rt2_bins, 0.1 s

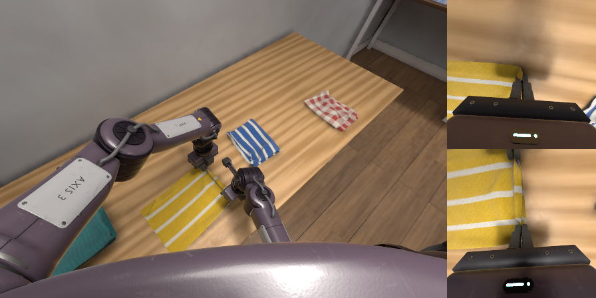R 406 -59 836, 18 23 -96, 60 -79 -8, 3. L 525 34 835, -5 6 -100, 59 -80 -8, 2. Base. Head -6 57. Camera 124 -7 1592, 54 -5 -84, -10 -100 0

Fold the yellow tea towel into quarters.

0 128 128 128 128 128 128 244 128 128 128 128 128 128 255 128 128 128 128 128
